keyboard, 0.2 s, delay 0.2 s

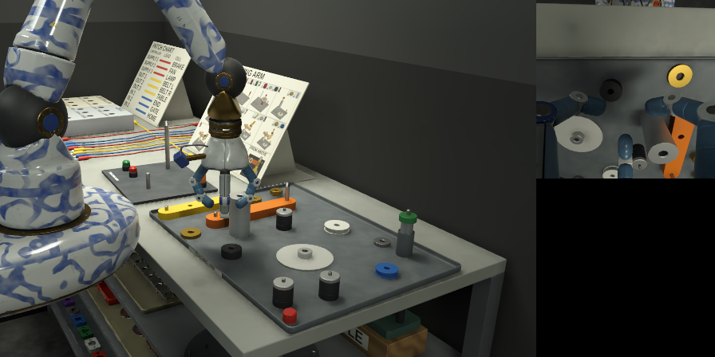R -71 411 1011, 0 100 1, -7 -1 100, 49, tips 0 -33 133, 28 16 133, -28 16 133. Base. Camera 499, 1 32 95, 100 -3 0

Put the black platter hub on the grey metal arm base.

> d1 f12 s2 x1
